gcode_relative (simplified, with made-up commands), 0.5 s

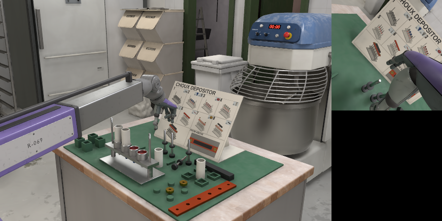R 910 255 1054, 0 0 -100, 98 20 0, 93, tips 15 -8 122, 24 102 120, 6 101 123, -9 32 78, -18 32 70. Base. Camera -36 -784 1550, 65 70 -30, 74 -68 0

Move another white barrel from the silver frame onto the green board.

G91 G1 X-63.1 Y3.2 Z46.2 A0.3 B0.3 C-1.5 S58.7
M100 (thumb) 0.5 17.0 0.1
M100 (index) -0.1 -13.8 2.9
M100 (middle) 0.0 -14.3 0.0
